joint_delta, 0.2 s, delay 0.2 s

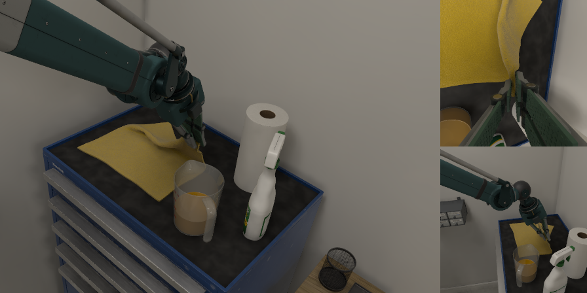R joints -15 20 125 -6 66 105, 878 196 1083, 42 1 -91, 91 2 42, 7. Torso joints 168. Camera 135 -390 1776, 67 44 -60, 63 -77 13

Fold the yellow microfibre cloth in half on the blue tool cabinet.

R494478516489480508499
